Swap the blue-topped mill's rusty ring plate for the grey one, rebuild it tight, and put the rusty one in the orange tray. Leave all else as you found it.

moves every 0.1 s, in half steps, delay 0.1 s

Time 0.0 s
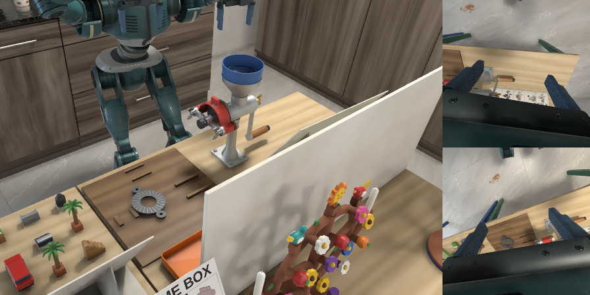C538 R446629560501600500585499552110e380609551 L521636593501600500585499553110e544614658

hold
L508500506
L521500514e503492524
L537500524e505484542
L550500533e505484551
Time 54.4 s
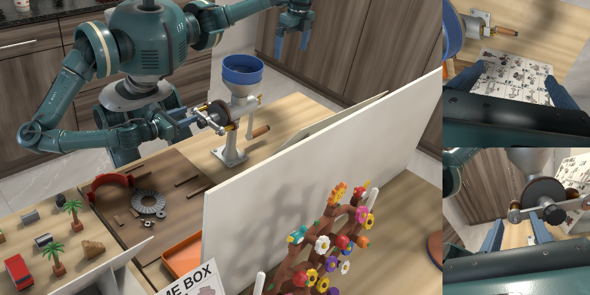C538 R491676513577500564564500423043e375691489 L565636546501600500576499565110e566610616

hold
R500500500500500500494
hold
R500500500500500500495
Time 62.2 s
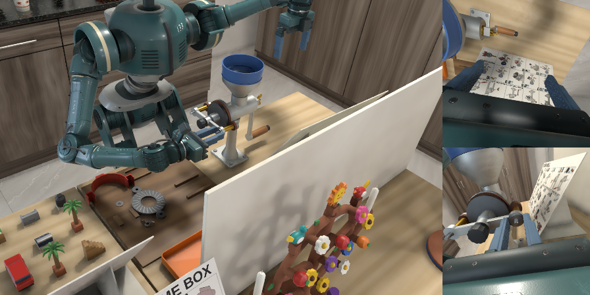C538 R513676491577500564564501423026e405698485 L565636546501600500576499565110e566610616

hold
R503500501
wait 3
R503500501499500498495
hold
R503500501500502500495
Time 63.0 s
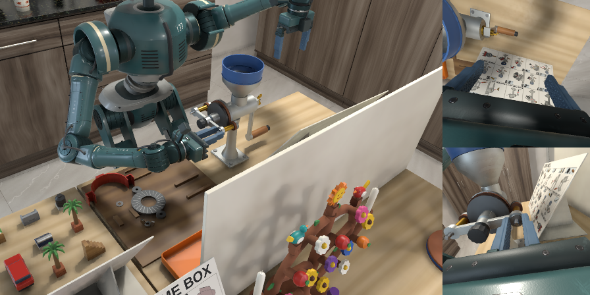C538 R513675491576500564564500424021e405698486 L565636546501600500576499565110e566610616

hold
R504500501500500500495
hold
R496500493
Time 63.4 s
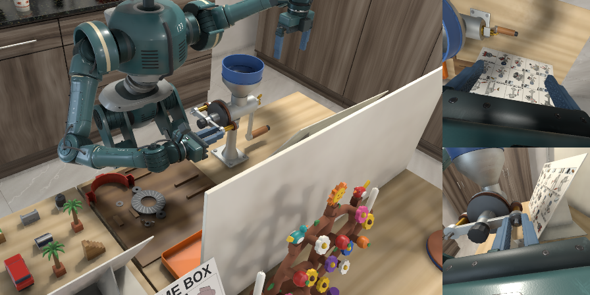C538 R513675491576500565565500424020e405698486 L565636546501600500576499565110e566610616

R480500483
R463502468497502503500
R448506453494500506500
R444520436483498520500
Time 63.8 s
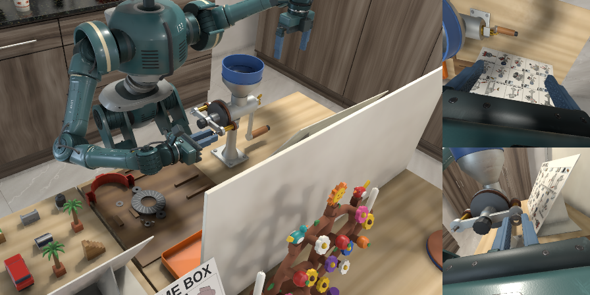C538 R508676486577502564564500423020e402697485 L565636546501600500576499565110e566610616

R446540421465498542500
R446550406453500557500
R444552400450500562500
R442552401450500562500
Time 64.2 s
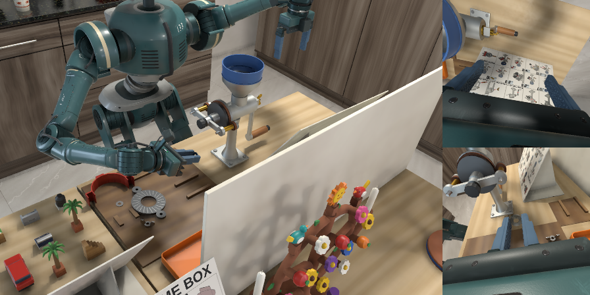C538 R495684467569543558564500423020e396684476 L565636546501600500576499565110e566610616

R441550399450502560500
R438548396448502560500
R438544396448500562500
R439546398450498562500
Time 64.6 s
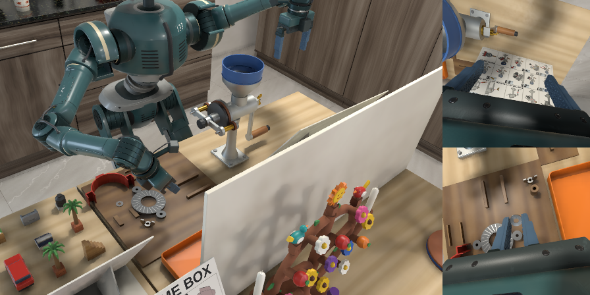C538 R482695445539586532564500423020e399669469 L565636546501600500576499565110e566610616

R442550401451498559500
R453562423460500546500
R474580456477498526500
R490584482488498510500
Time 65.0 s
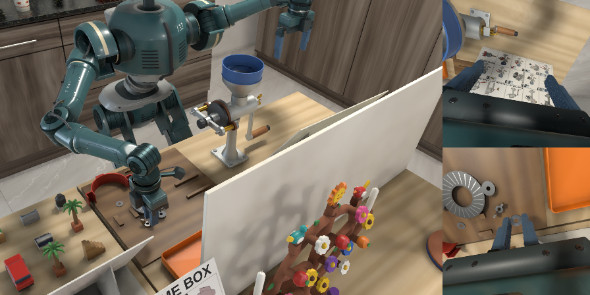C538 R470707426502600503563501423020e406662466 L565636546501600500576499565110e566610616

R499568496
R503548501
R503534503
R501520502
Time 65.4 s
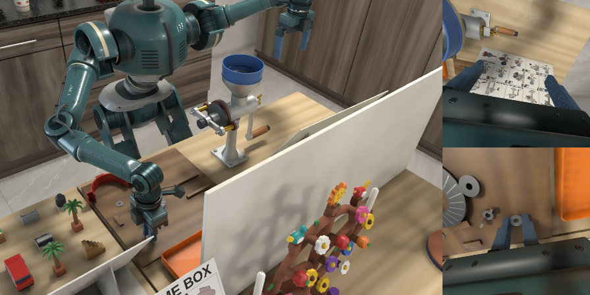C538 R469721424500600500564500423020e407667467 L565636546501600500576499565110e566610616

R500508500
hold
hold
R500500500
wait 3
R500500500500500500514
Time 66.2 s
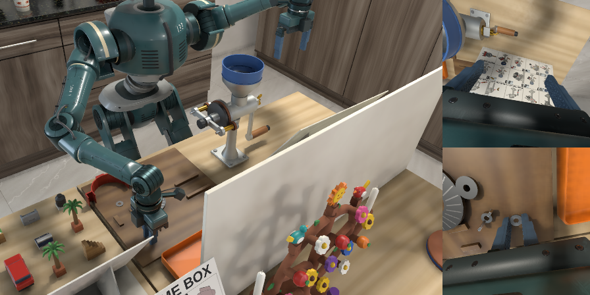C538 R469722424500600500564499423020e407668468 L565636546501600500576499565110e566610616

R500500500500500500510
hold
hold
R500492500
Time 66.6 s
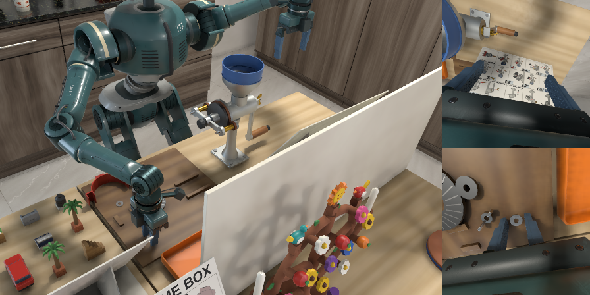C538 R469722424500600499564499423030e407668468 L565636546501600500576499565110e566610616

R500472500
R501442504502502499500
R504412513508508498500
R508404531518518490500
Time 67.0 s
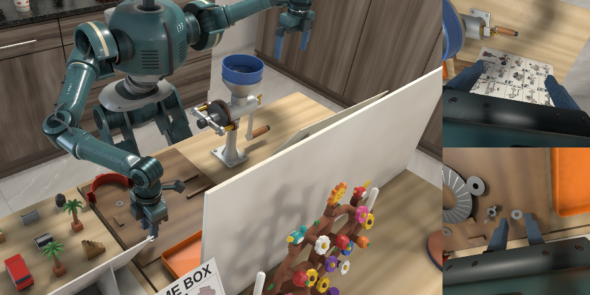C538 R470713425501600501563500422030e407666467 L565636546501600500576499565110e566610616

R511428563534536481500
R517454589549550476500
R520466597553554475500
R522468596555556474500
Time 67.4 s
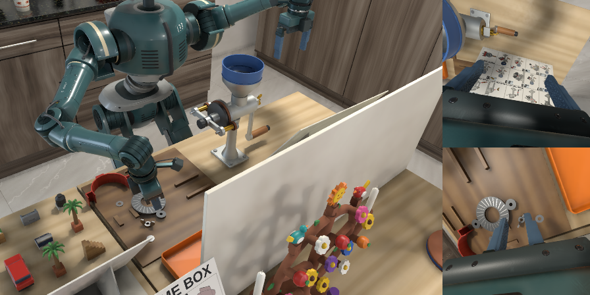C538 R473698440519595526539516410030e402664467 L565636546501600500576499565110e566610616

R522468598559554475500
R523468602564550478500
R526466603568544483500
R525464601571538486500
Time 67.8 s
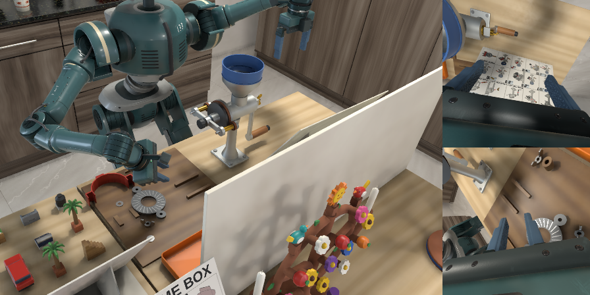C538 R478691462549571551510553416030e389670471 L565636546501600500576499565110e566610616

R525462601574534489500
R525462601577530491500
R527460599579526492500
R529462594575524493500
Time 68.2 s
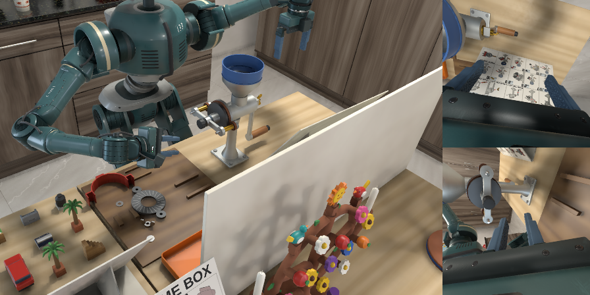C538 R483682484567533566499590456030e380677478 L565636546501600500576499565110e566610616

R536468589565520492500
R541474579548514493500
R547486563528508495500
R548496548
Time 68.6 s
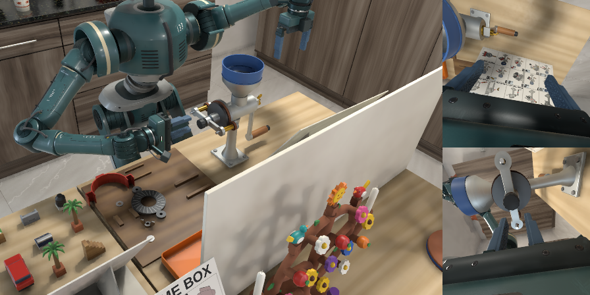C538 R491676502576502565500600498030e376686484 L565636546501600500576499565110e566610616

R543500537
R531500526500500500500
R514500512
hold
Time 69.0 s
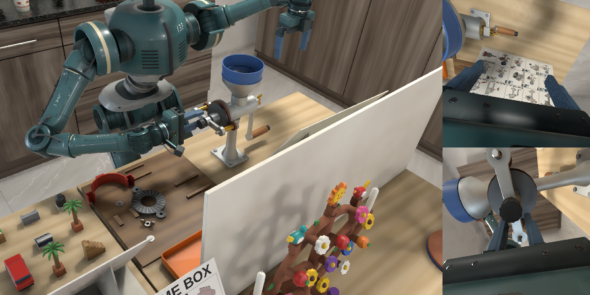C538 R500676509577500564500600500030e383690484 L565636546501600500576499565110e566610616

hold
hold
R500500500500500500470
hold
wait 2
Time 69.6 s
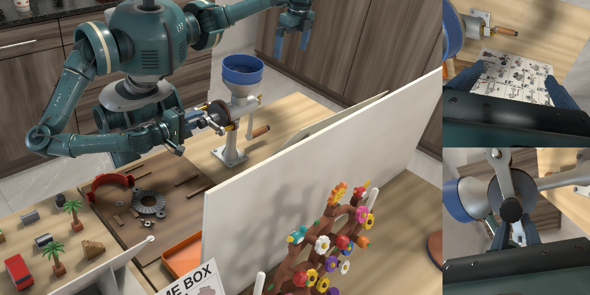C538 R500676509577500564500600500020e384690484 L565636546501600500576499565110e566610616

R499502498
R488502489
R474502477
R460502464
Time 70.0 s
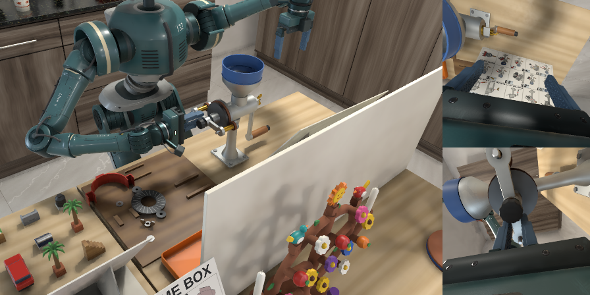C538 R499676509577500564500600500018e383690484 L565636546501600500576499565110e566610616

R452502460497500503500
R460516460483500520500
R478532463464500540500
R491542463454500554500
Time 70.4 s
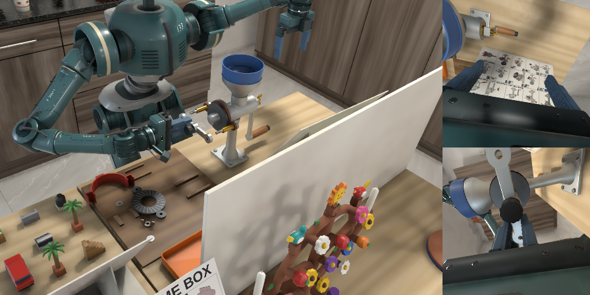C538 R490678500577508564494600495018e375683484 L565636546501600500576499565110e566610616

R498546465451500557500
R497546463449500558500
R495544464449500558500
R494540462449502558500
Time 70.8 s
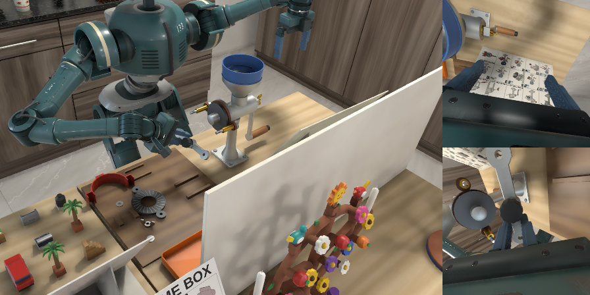C538 R488688493561560552454580461018e381670474 L565636546501600501576499565110e566610616

R494536460449502558500
R492536461450500560500
R492540463451500559500
R495556472461500544500
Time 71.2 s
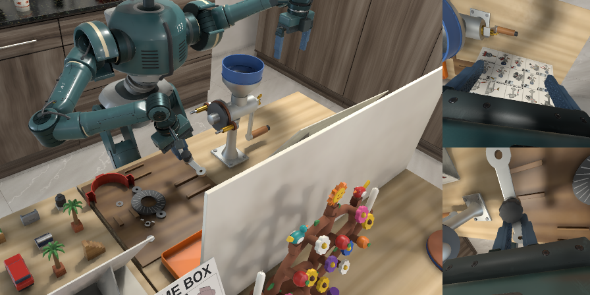C538 R486697484523595520427531440018e401664467 L565636546501600501576499565110e566610616

R497578484477498526500
R496578495489498512500
R498562501
R501538502500500500500
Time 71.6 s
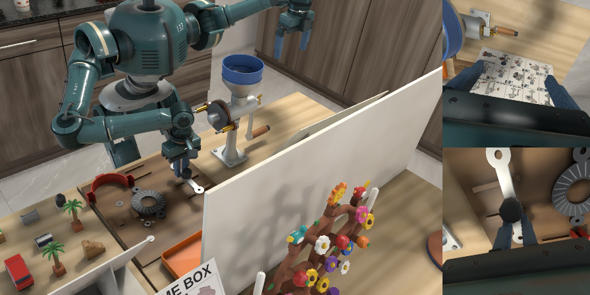C538 R485713480500600500423500436018e412666467 L565636546501600501576499565110e566610616

R501526502
R501514502
hold
R498502501
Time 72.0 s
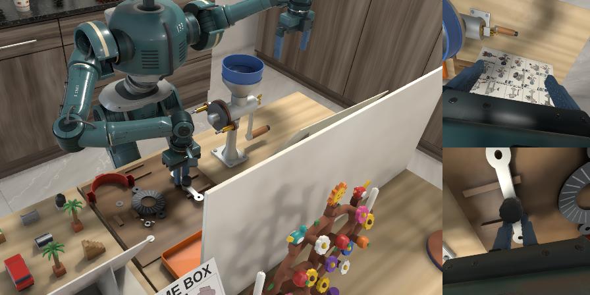C538 R486719480500600500423500436018e411669468 L565636546501600500576499565110e566610616

hold
R498502501500500500514
R498502501500500500508
hold
hold
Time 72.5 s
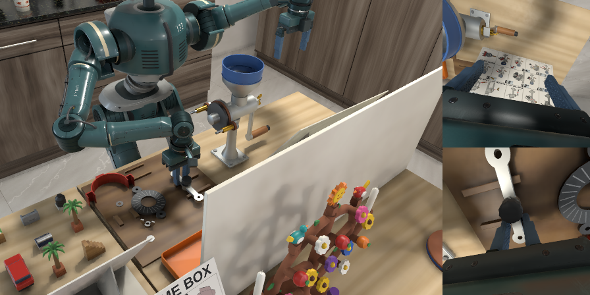C538 R485719480500600500423500436026e411669468 L565636546501600500576499565110e566610616

R502498499
R502482499
R500460500
R499430503502494493500
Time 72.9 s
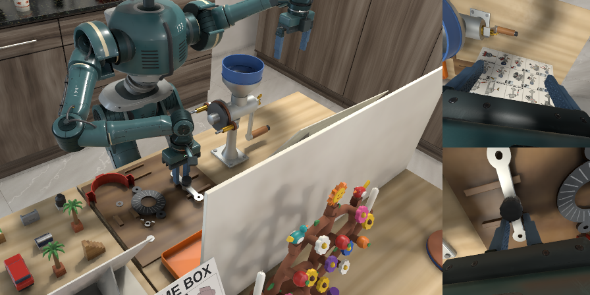C538 R486716480500600500423500436026e411668468 L565636546501600500576499565110e566610616

R500406506504486486500
R498420513508472472500
R496448522514458458500
R496468526518450450500
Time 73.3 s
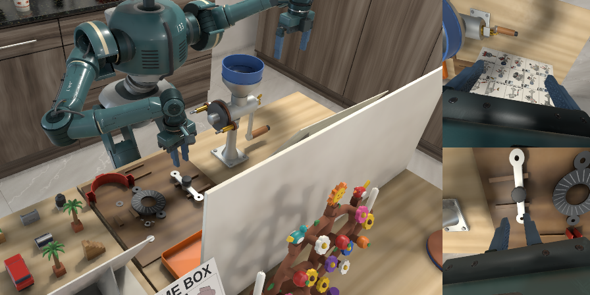C538 R485700483516599506435515425026e406662466 L565636546501600500576499565110e566610616

R494472529517448447500
R495474531514450443500
R496472533511450440500
R496472533506454439500
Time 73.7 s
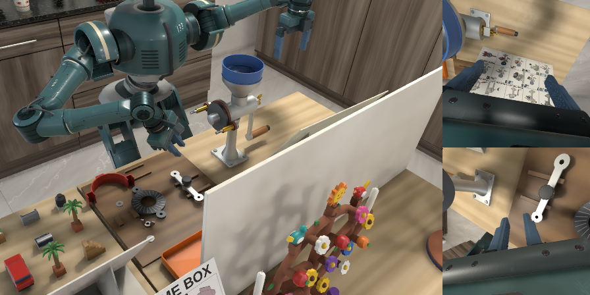C538 R484693489548583529481542412026e386664470 L565636546501600500576499565110e566610616

R496470533503458436500
R496468535502462432500
R496466535499468429500
R496466535494472428500
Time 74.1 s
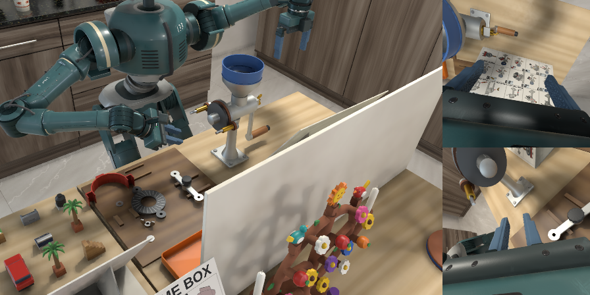C538 R483686496571552548529541414026e371666477 L565636546501600500576499565110e566610616

R496466535494474427500
R501466537494478427500
R509466541495480430500
R523476545495484451500
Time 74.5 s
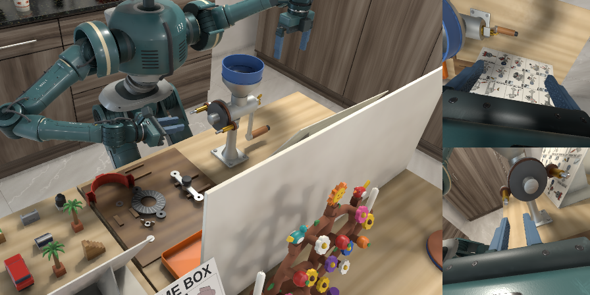C538 R483679504579513560558512420026e365673484 L565636546501600500576499565110e566610616

R540488546497492476500
R548496546499498490500
R549498543
R543500537
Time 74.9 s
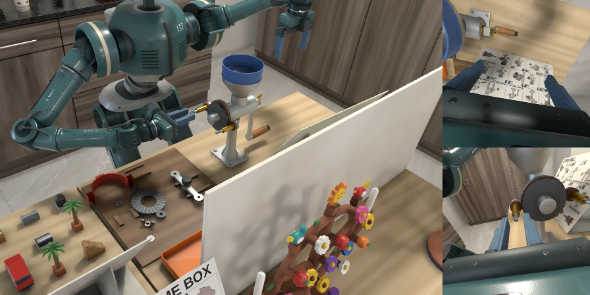C538 R492676514577500564564500423026e373686486 L565636546501600500576499565110e566610616

R534500527
R519500515
R506500505
hold
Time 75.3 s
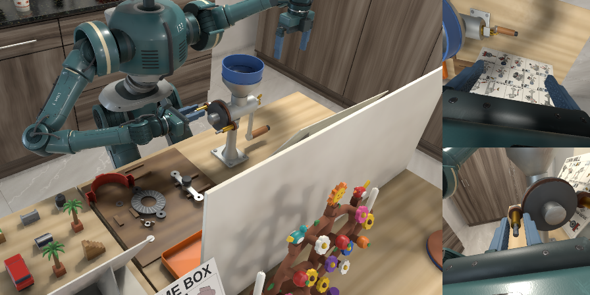C538 R498676519577500564564500423026e381689485 L565636546501600500576499565110e566610616

hold
R500500500500500500494
hold
hold
R500500500500500500494
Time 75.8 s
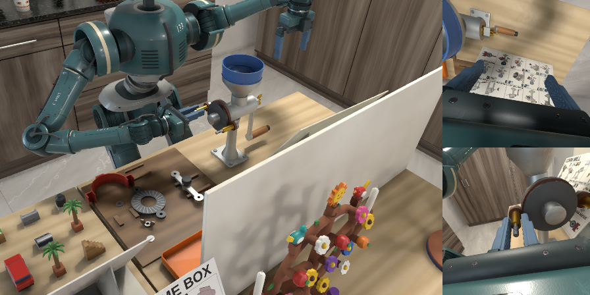C538 R498676519577500564564500423020e381689485 L565636546501600500576499565110e566610616

hold
R500500500500500500495
hold
R500500500500500500495
R494500495
R480500483
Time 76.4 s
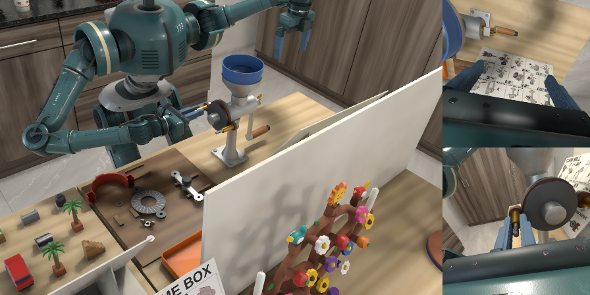C538 R498676519577500564564500423014e381689485 L565636546501600500576499565110e566610616

R466500473
R460500466
R458500465
R458500465
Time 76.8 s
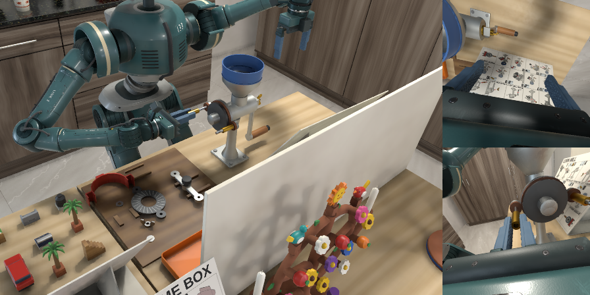C538 R490676513577500564564500423014e375687486 L565636546501600500576499565110e566610616

R458504461499500504500
R459510450497504516500
R469518442491512532500
R491530438483520552500
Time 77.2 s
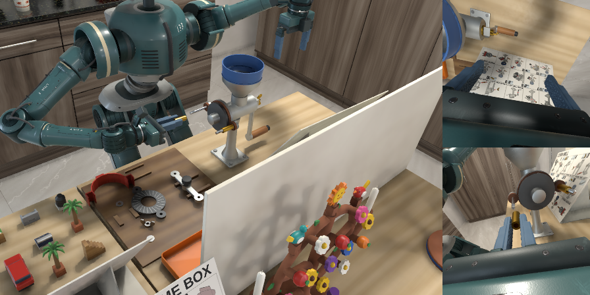C538 R481678503579508561561504421014e366679487 L565636546501600500576499565110e566610616

R509538434479526565500
R512540431478528570500
R509538428476530572500
R506536427476532572500
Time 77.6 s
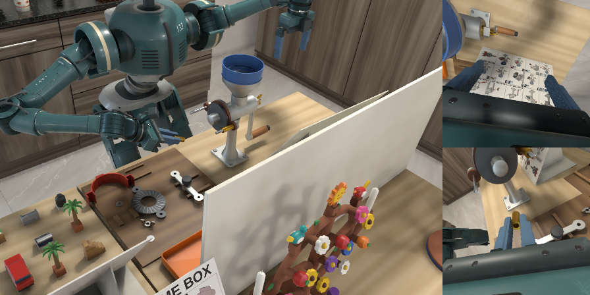C538 R482686489573554543541516410014e367666480 L565636546501600500576499565110e566610616

R505534427474534571500
R503534428476532570500
R501532430476530572500
R501534435478528572500
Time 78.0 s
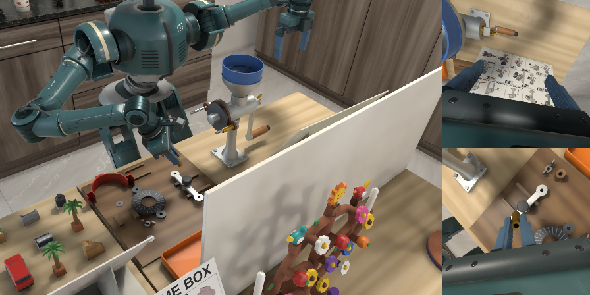C538 R483693473539591516510513401014e385664470 L565636546501600500576499565110e566610616

R499546444480526563500
R498572465486518542500
R497584484492508521500
R499574496499502509500
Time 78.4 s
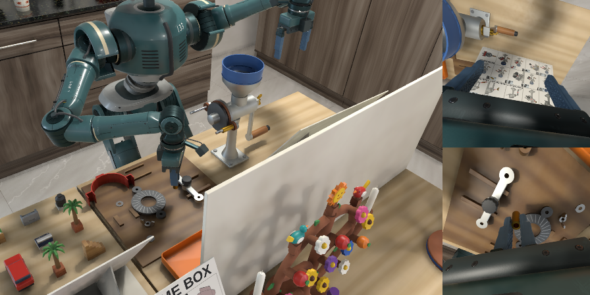C538 R482706462502600500491500400014e406663466 L565636546501600500576499565110e566610616

R501554502
R501536502
R499524503
hold
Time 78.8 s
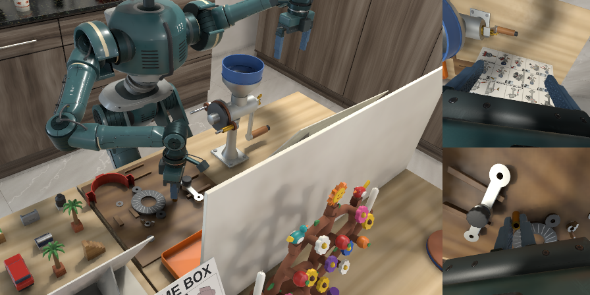C538 R482717462500600500490500400014e408667468 L565636546501600500576499565110e566610616

hold
R501502502500500500514
R501502502500500500512
R500502500
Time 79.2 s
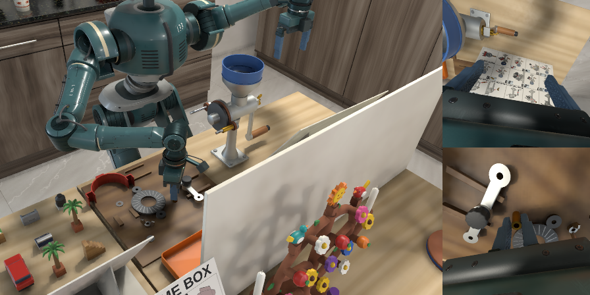C538 R483717462500600500490500400023e407668468 L565636546501600500576499565110e566610616

hold
R500498500
R500480500
R500454500
R505422503502496493500
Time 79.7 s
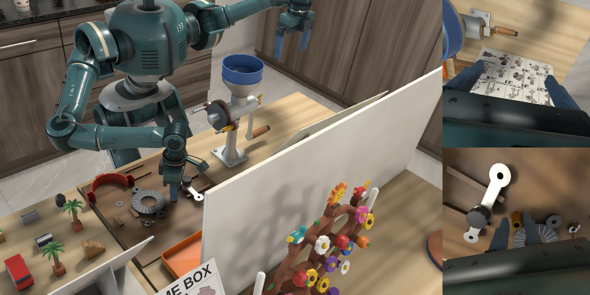C538 R482716462500600500491500400026e407667468 L565636546501600500576499565110e566610616

R510400505505492484500
R521412514513484462500
R533444525519476442500
R539464532522472430500
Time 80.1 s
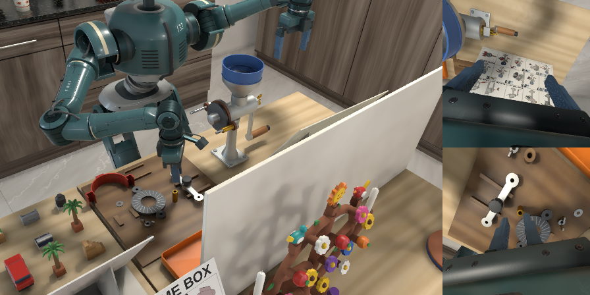C538 R485697464515599505498506400026e404662466 L565636546501600500576499565110e566610616

R540466534525470425500
R538466534525470425500
R536464535525470425500
R534464534525470425500
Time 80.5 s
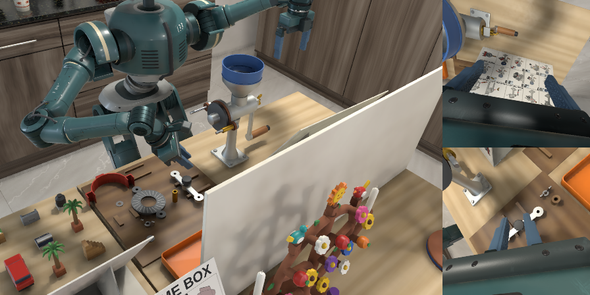C538 R493689471559575529526516405026e390669470 L565636546501600500576499565110e566610616

R531462532523472426500
R529460533523472426500
R530462535524472428500
R540472542519478446500
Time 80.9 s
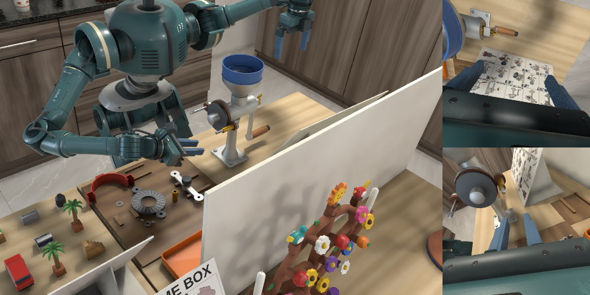C538 R500680478580528554554509416026e388682477 L565636546501600500576499565110e566610616

R553484548509488470500
R557492549504496486500
R554500546
R545500538
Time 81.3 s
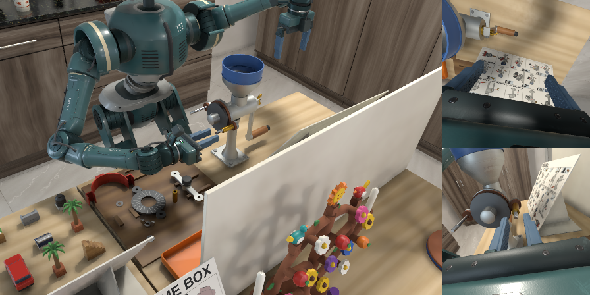C538 R511676488577500564564500423026e401693482 L565636546501600500576499565110e566610616

R537500530
R522500518
R506500506
hold
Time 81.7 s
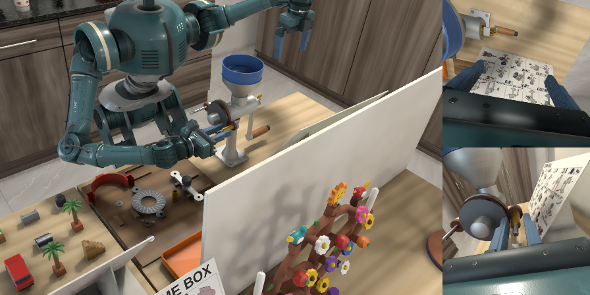C538 R519676495577500564564500423026e407695483 L565636546501600500576499565110e566610616

hold
R500500500500500500494
hold
R500500500500500500494
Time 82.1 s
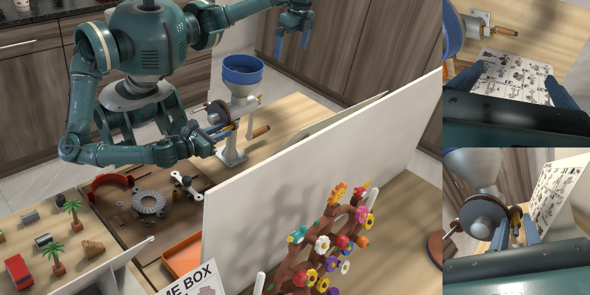C538 R519676495577500564564500423021e406695483 L565636546501600500576499565110e566610616

R500500500500500500494
hold
R502500499500500500495
hold
R500500500500500500495
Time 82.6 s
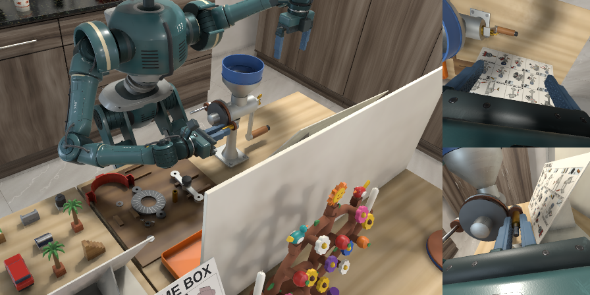C538 R519676495577500564564500423014e407695483 L565636546501600500576499565110e566610616

R499500498
R488500489
R474500479
R463500470
R460500466
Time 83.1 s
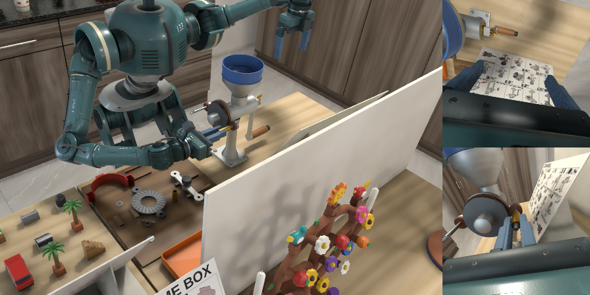C538 R515676492577500564564500423014e404694483 L565636546501600500576499565110e566610616

R458500465
R458500465
R453504456497498505500
R448508447493498511500
